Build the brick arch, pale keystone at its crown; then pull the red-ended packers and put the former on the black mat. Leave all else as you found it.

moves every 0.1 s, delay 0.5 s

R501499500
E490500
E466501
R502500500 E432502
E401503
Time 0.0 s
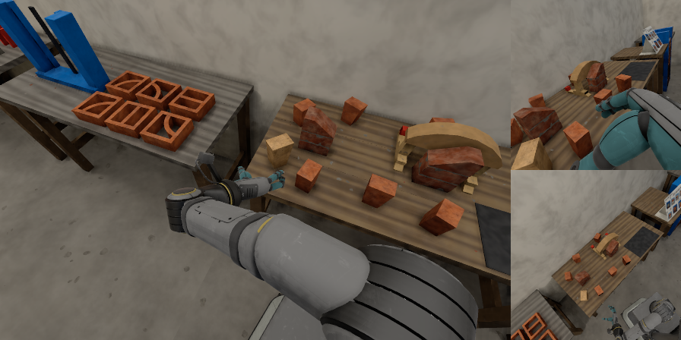C554 R504610329513554583599501484081t513490603i518589604m503589605e529551252 E536554

E381504
E378504
E393503
E424502
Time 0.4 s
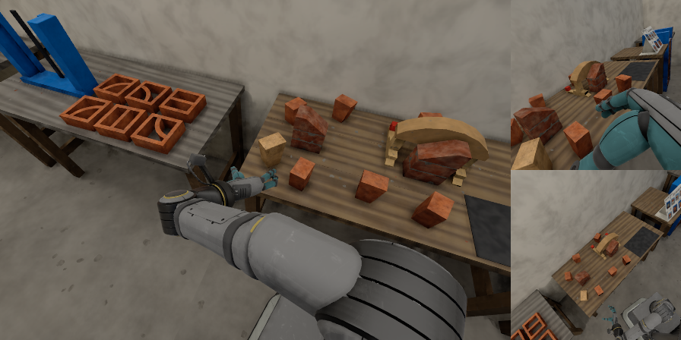C554 R497610329506554584600501492081t513490603i518589604m503589605e527551254 E532554

hold
hold
hold
hold
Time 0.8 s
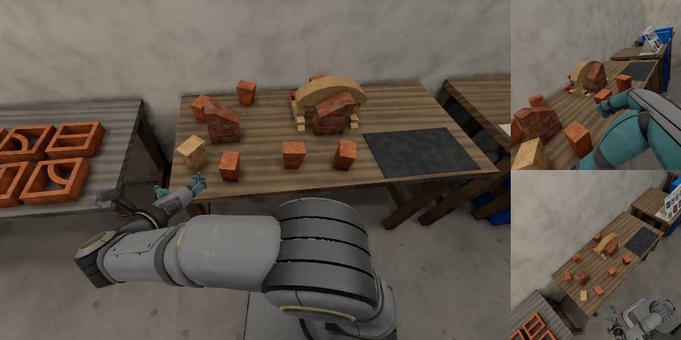C555 R451610316466554577592501540081t513490603i518589604m503589605e513551264 E503555

hold
hold
hold
R501497501
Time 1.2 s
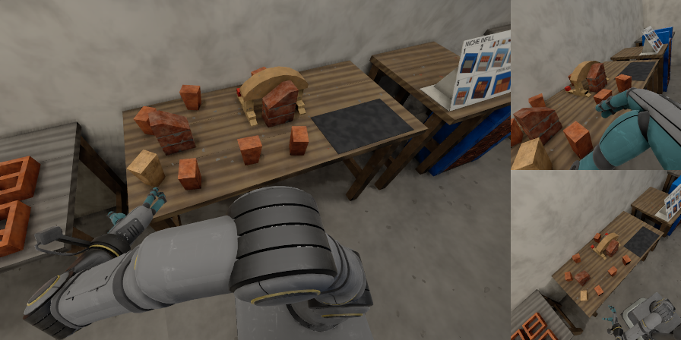C555 R435610304451554569582501557081t513490603i518589604m503589605e506551265 E492555

R501490501e500491500
R501481501e500482500
R501474501e499475500
R501474501e499473500
R501478501e499477500
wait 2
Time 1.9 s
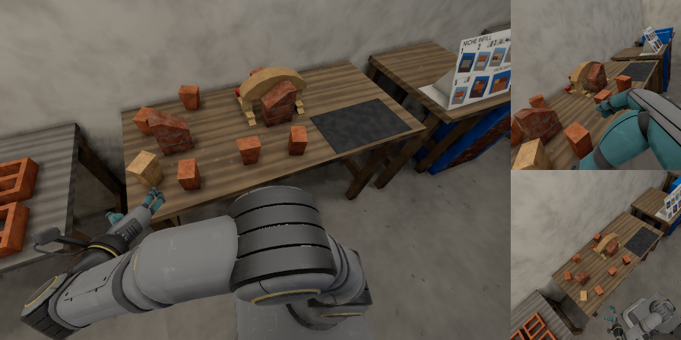C555 R435609304451554569582501557081t513490603i518589604m503589605e507550265 E492555

hold
hold
hold
R499499503
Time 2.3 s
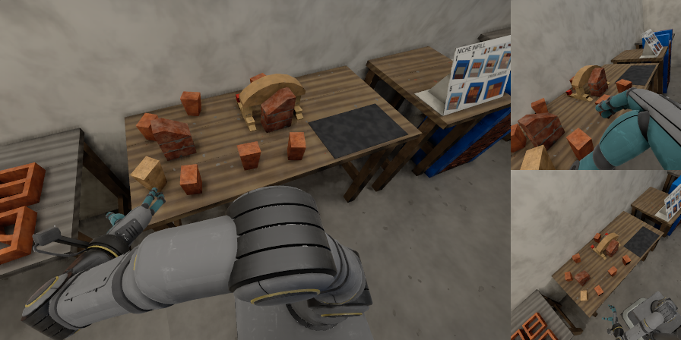C555 R435610304451554569582501557081t513490603i518589604m503589605e506551265 E492555

R496498507500498501500
R492498514500496502500
R488496522501494504500
R484495530502492505500e501499513
R481493536502490506500e502499517
R478491543502487506500e504499520
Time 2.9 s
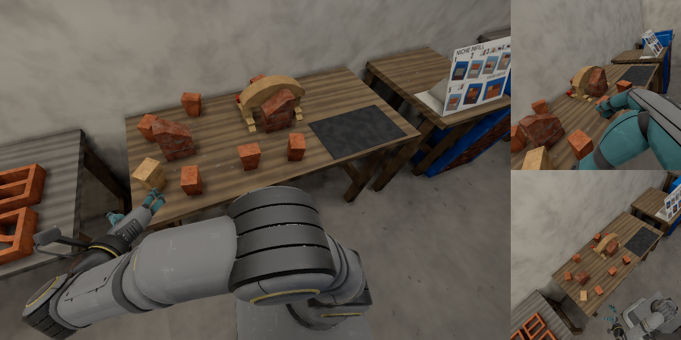C555 R435610304451554569582501557081t513490603i518589604m503589605e506551265 E492555

R477489548503484506500e506499521
R476486553504482505500e508498523
R478484556505480505500e510498524
R481482557506478503500e513498525
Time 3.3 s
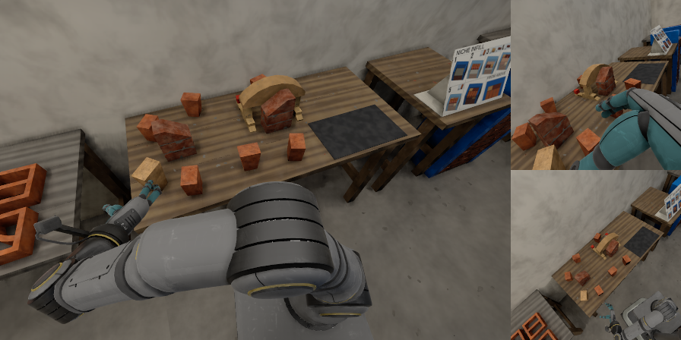C555 R430609311445551566578503563081t513490603i518589604m503589605e506551269 E492555

R486482557507476501500e516498525
R491482556508475499500e519498525
R498484555508474496500e522498524
R506486551509473493500e525498522
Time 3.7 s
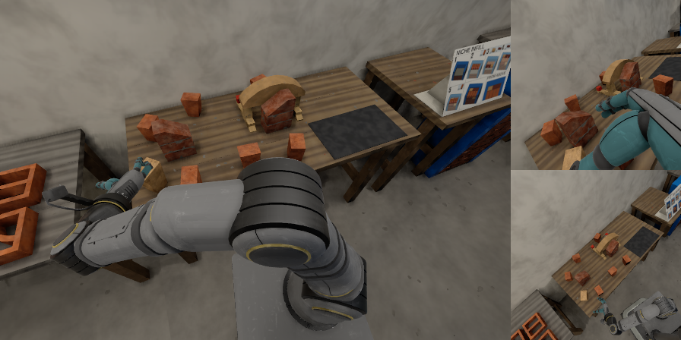C555 R422605326431545557566505575081t513490603i518589604m503590605e508550276 E492555

R516490547509473490500e527498520
R525496543508474486500e529497517
R535502540507476483500e530498514
R545509538506478480500e530498513
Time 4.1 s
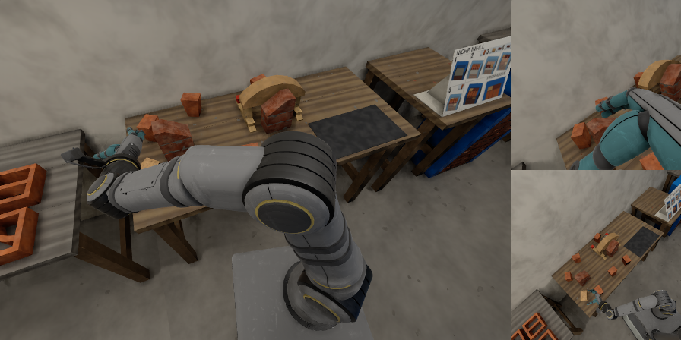C555 R416599344418541541544500590081t513490603i518589604m503590605e513550284 E492555

R557517539504482478500e531500512
R570525542502486476500
R582532546500491476500
R592536548498495478500
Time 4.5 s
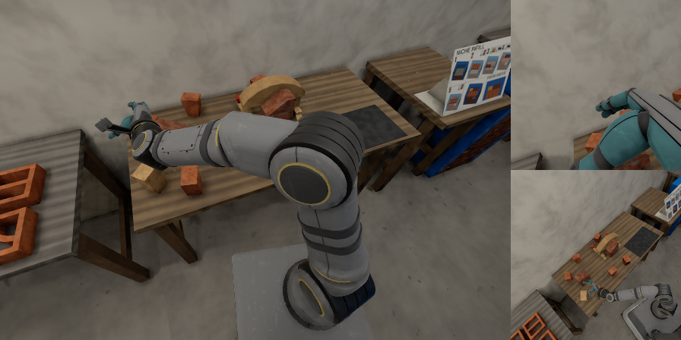C555 R419597357414546522519489597081t513490603i518589604m503590605e520549289 E492555

R599538547496499480500e534508516
R601537542495501482500e535509514
R599536535494503483500e533509511
R592533526494503486500e531509508
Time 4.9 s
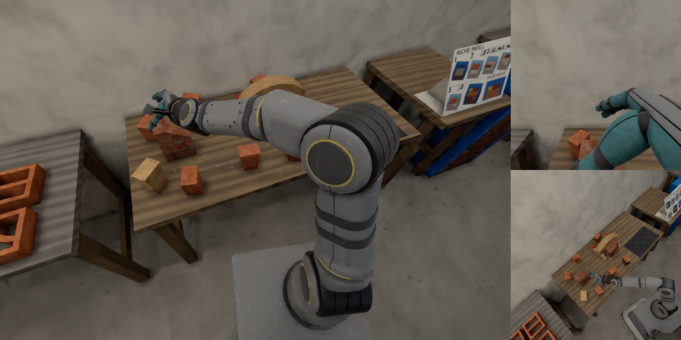C555 R439603371426567507492482598081t513490603i518589604m503590605e532549294 E492555

R582528519495504488500e527508505
R569523512495503490500e523507503
R554517508496503492500
R538512504497502495500
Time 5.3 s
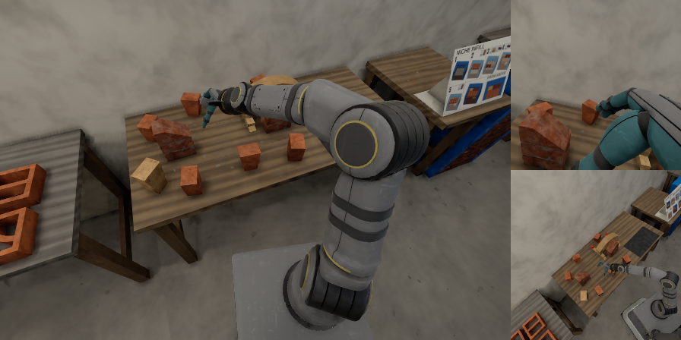C555 R470616386443582502487488598081t513490603i518589604m503590605e543552299 E492555

R523507502498501497500
hold
hold
hold
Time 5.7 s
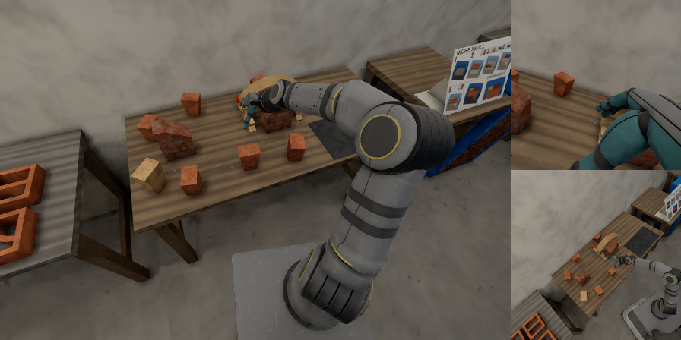C555 R494625392453588500489494599081t513490603i518589604m503590605e550554301 E492555

hold
hold
B503497501
B509491504
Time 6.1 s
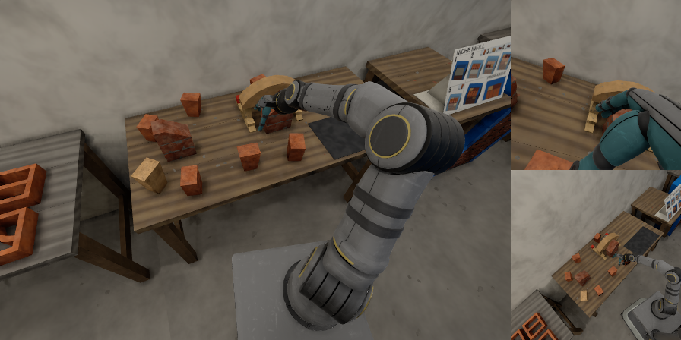C555 R504628393457590498490498599081t513490603i518589604m503590605e553555301 E492555

B517485508
B524478511
B531472513
B536467516
B541463518
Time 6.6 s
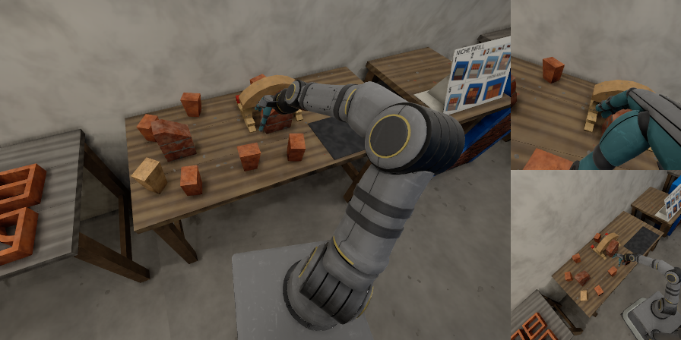C555 R504628393458591498490498599081t513490603i518589604m503590605e554555302 E492555

B545460520
B549457521
B551455522
B552454523
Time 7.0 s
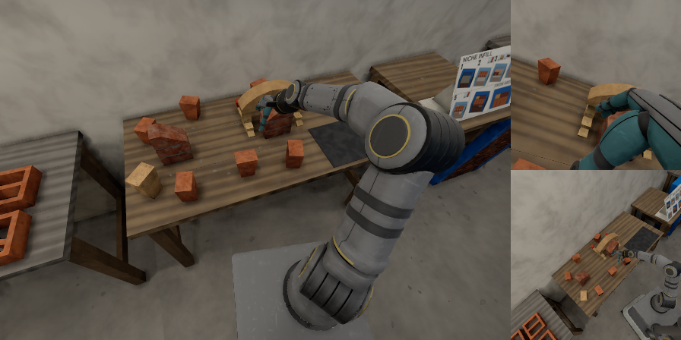C555 R504628393458591498490498599081t513490603i518589604m503590605e553555301 E492555

B551454523
B550456522
B548458520
B544461519
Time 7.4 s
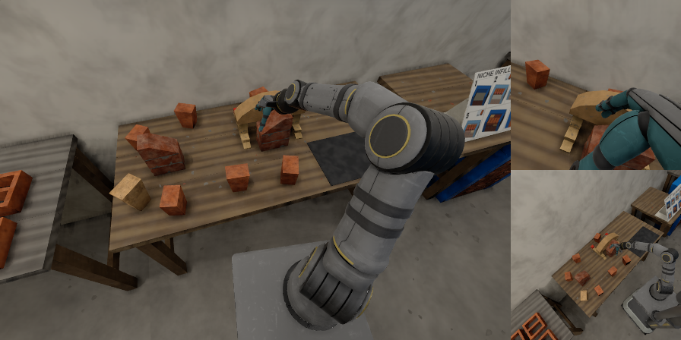C555 R504628393458591498490498599081t513490603i518589604m503590605e553555301 E492555

B539464518
B534469515
B528475512
B522481509
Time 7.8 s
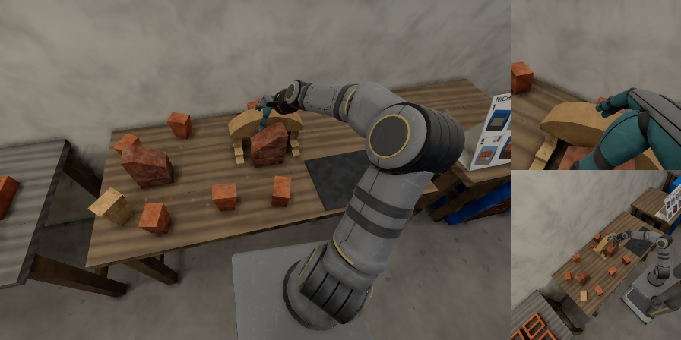C555 R504628393458591498490498599081t513490603i518589604m503590605e553555301 E492555

B515487507
B507493503
hold
hold
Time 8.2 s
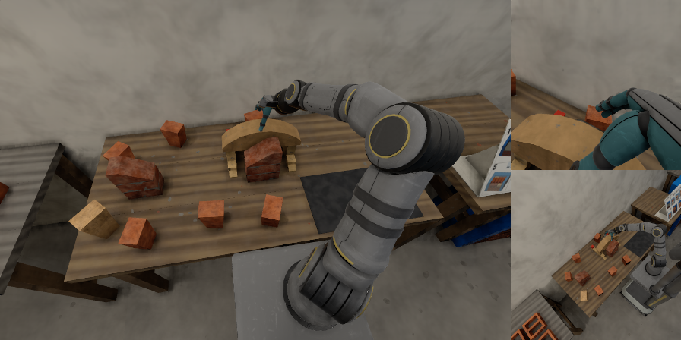C555 R504628393457590498490498599081t513490603i518589604m503590605e553555302 E492555

hold
hold
hold
R502510497t500501500i500499500m500499500
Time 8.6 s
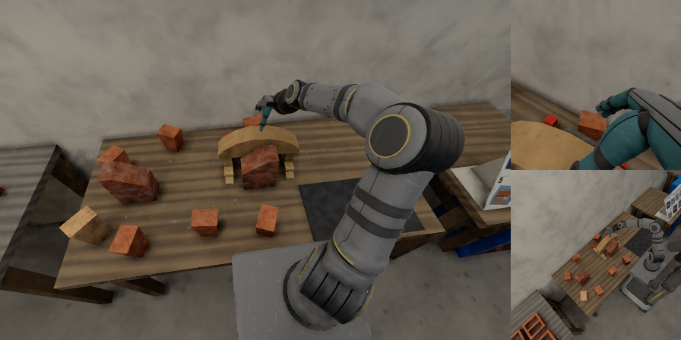C555 R504628393458591498490498599081t513490603i518589604m503590605e553555300 E492555

R502522495t500503501i500498501
R501532495t500509503i500494502m500496501
R498536496t500501500i500499500m500499500
R497534498
